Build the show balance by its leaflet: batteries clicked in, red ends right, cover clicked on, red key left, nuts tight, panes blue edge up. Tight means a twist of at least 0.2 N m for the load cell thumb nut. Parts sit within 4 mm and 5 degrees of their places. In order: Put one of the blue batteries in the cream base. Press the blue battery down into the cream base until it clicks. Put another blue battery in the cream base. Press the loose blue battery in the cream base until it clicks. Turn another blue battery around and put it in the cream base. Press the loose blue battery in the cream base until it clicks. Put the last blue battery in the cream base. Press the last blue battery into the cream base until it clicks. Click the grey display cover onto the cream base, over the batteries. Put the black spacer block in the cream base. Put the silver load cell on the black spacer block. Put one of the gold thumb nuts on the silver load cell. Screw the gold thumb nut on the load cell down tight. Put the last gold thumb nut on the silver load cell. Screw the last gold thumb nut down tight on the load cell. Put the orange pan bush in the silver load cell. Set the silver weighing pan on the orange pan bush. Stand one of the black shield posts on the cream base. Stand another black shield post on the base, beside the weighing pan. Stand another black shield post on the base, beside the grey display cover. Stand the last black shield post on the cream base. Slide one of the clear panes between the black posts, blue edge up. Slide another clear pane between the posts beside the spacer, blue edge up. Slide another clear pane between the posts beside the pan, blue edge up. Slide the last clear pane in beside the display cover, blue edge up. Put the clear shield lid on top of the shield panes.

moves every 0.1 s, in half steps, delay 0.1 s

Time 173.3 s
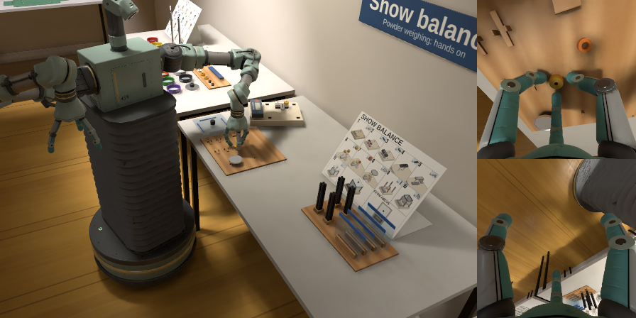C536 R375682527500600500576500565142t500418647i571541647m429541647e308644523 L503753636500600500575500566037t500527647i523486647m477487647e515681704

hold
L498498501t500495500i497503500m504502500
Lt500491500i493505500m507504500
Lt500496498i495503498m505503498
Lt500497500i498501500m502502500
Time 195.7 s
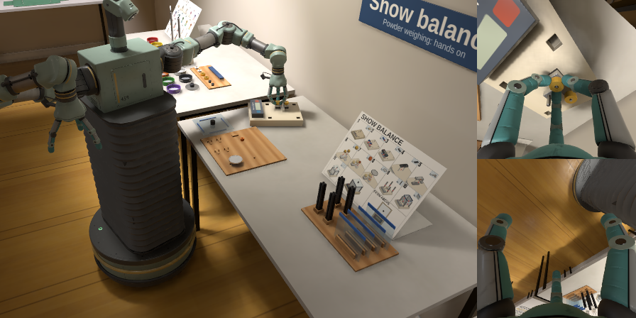C536 R375682528500600500576500565142t500418647i571541647m429541647e308644523 L554741720507600495530503595020t500518646i515491646m484491646e486663745

L499496498510636492500
L497500499510638492500
L498498501510638492500
L498498501510638492500e505496496
L498498501510636492500t500495498i495508497m507501497
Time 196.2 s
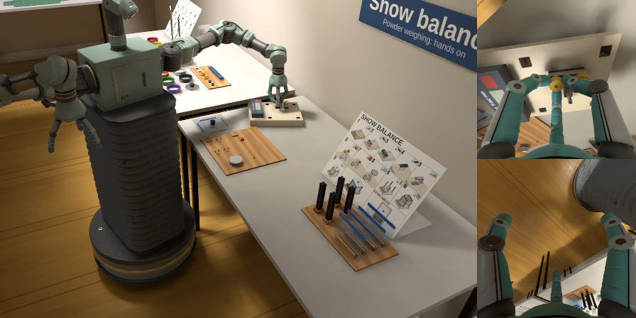C536 R375682527500600500576500565142t500418647i571541647m429541647e308644523 L554741720506600495597495525020t500518646i515490646m485492646e486661745

L498498501510636492500
L498498501508636493500e500500500
L498498501508636493500
L500498500508636493500
L500498500508636493500
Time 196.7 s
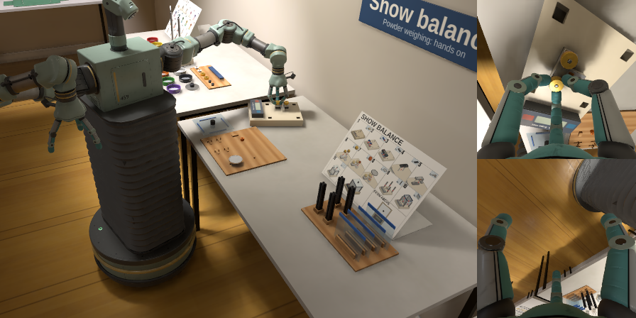C536 R375682528500600500576500565142t500418647i571541647m429541647e308644523 L554741720506600495572492431020t500518646i516491646m485491645e486661744

L500498500508636493500
L500498500507636491500e503496497
L500498500507638491500
L500498500509638490500e502502499
L500498500510638492500
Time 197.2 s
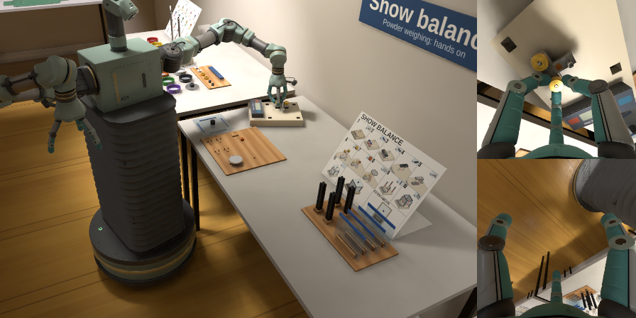C536 R375682527500600500576500565142t500418647i571541647m429541647e308644523 L554741720507600495480496402020t500518646i516491646m485491645e487659744

L500498500510636492500i494508496m505501498
L499498498508636493500
L499498498508626493500e500502500
L499498498506608494500
L499498498505576496500
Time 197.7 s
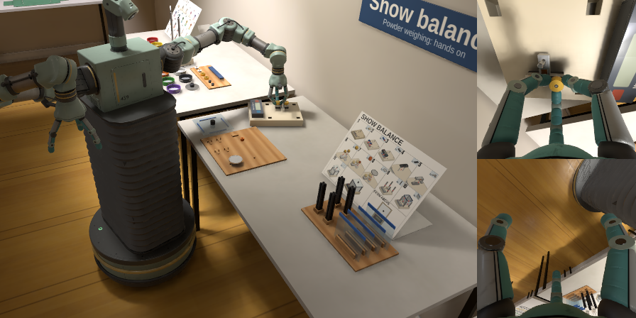C536 R375682528500600500576500565142t500418647i571541647m429541647e308644523 L554741720507600495409504460020t500518646i516491646m485491645e487659744

L499498498501544497500
hold
hold
L499498498500500500500
hold
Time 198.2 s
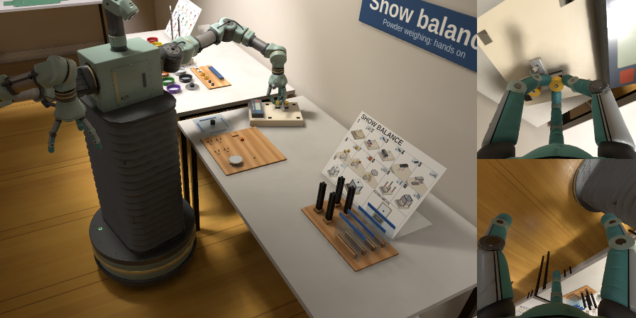C536 R375682528500600500576500565142t500418647i571541647m429541647e308644523 L554741721506600495403505478020t500518646i516491646m485491645e487659744

hold
Lt500495498i495506497m504500499
Lt500498500i498502499m501500500
Lt500501500i501500500m499500500
Lt500502500i502499500m498499500
Lt500503500i503499500m498498500
L497498499
Lm499499500
Li504499501
L497496499500496500500i505499501
L497492499498472501500
L497488499497442503500i505499501
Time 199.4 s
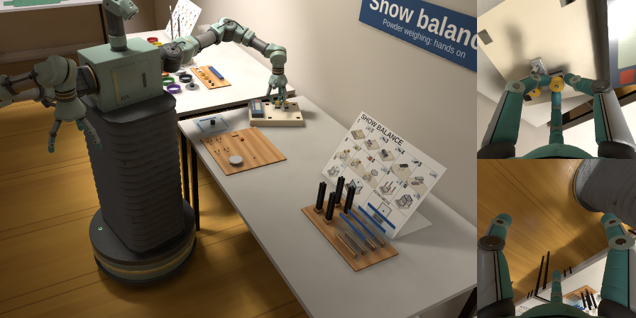C536 R375682528500600500576500565142t500418647i571541647m429541647e308644523 L554741720507600494403505476026t500522647i517489646m482489646e487659744

L498486501496406506500
L496486501494382506500i501500500
L496490501492370507500i499500500e497508503
L496494501491366505500
L498496501489364506500m499500501
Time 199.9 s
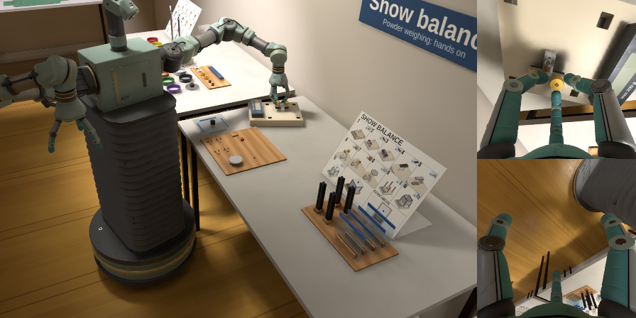C536 R375682527500600500576500565142t500418647i571541647m429541647e308644523 L554739720506600495445499416028t500522647i520489647m482489646e486659744

L498498501489364506500t500501500
L498496501490362508500
L498496501492362507500m499500500e502506499
L498496501492364507500
L497496499492364507500
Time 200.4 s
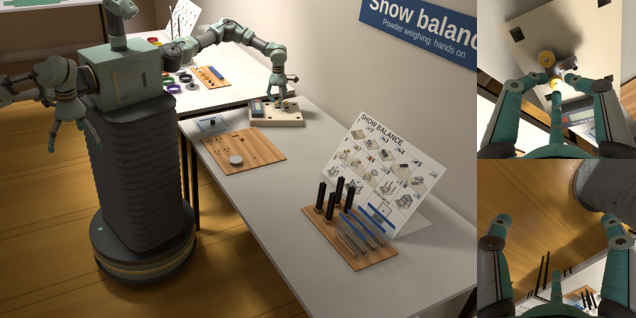C536 R375682528500600500576500565142t500418647i571541647m429541647e308644523 L554739720507600495542493410029t500523647i520489647m481489647e486660744

L497496499491364505500e499512503
L497496499491364505500
L498498501489364506500
L496498501490362508500
L496498501490362508500
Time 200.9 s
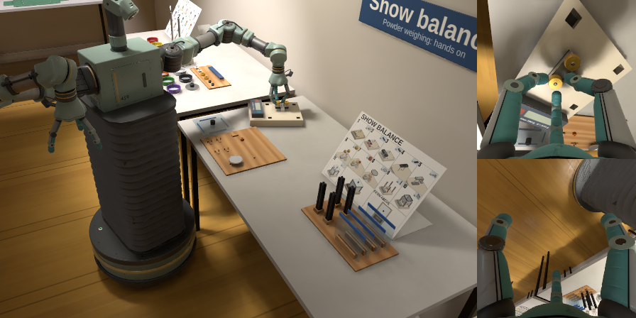C536 R375682528500600500576500565142t500418647i571541647m429541647e308644523 L554739720507600495599492488030t500523647i520489647m480489646e486661745

L497496499490364508500e502506499
L497496499492364507500
L498496501492364507500e502510499
L498496501492364507500
L498496501489364506500
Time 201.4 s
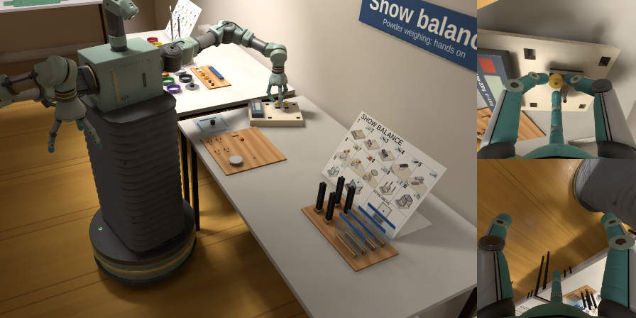C536 R375682528500600500576500565142t500418647i571541647m429541647e308644523 L554739720507600495563500578030t500523647i520489647m480489646e486662745

L498496501489362506500e499510503
L498496501490362508500
L497498499490362508500
L497498499492364507500e504510499
L497502499492364507500
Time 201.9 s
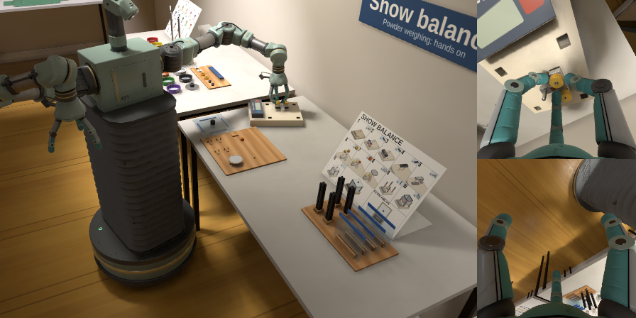C536 R375682528500600500576500565142t500418647i571541647m429541647e308644523 L554739720507600494467507594030t500523647i520489647m480489646e485664745

L498504501492368507500
L498506501491384505500
L498506501493406505500t500495500i496503500m504502500e501514502
L496504501496440501500i495503500
Lt500494500i495503500m504502500
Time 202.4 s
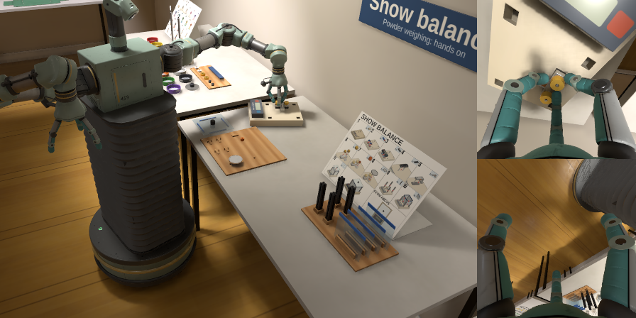C536 R375682528500600500576500565142t500418647i571541647m429541647e308644523 L554741720507600495407508536026t500521647i518490647m482490647e485666746

Lt500498499i498501499m501501499
Lt500495498i494503497m505503498
Lt500494497i492505495m508505496
L499498498500506500500t500494497
L497498499502530499500t500493497i492505496
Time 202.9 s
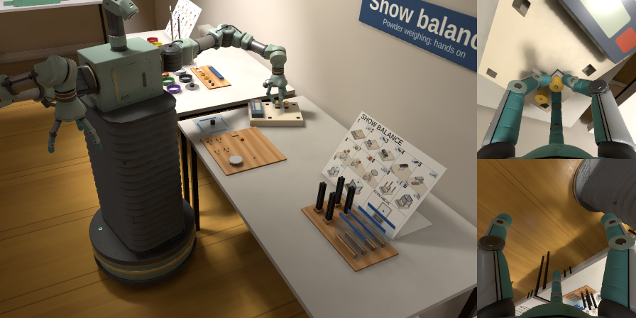C536 R375682527500600500576500565142t500418647i571541647m429541647e308644523 L554741720507600495405508529020t500519647i515491646m485491646e485667746

L498496501503560497500
L498496501507594495500
L498496501508616493500t500495498i495504498m505502498
L498496501508630493500
L498496501508634493500m506502498e505494496
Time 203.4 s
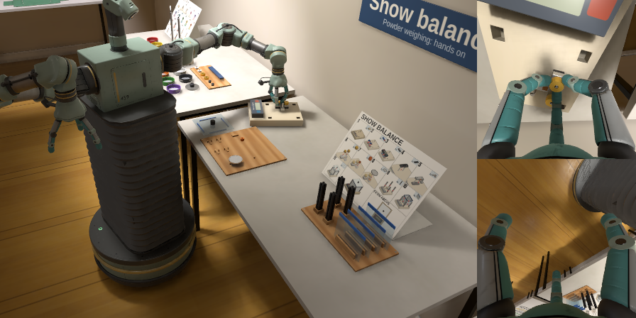C536 R375682527500600500576500565142t500418647i571541647m429541647e308644523 L554741720507600495443508582020t500519646i515490646m484491646e485664745

L500496500508636493500t500494498i494505497m507503497
L499496498510636492500t500493497i493506496m508504496
L498496501510636492500e504500499
L498496501510636492500
L498496501508636493500
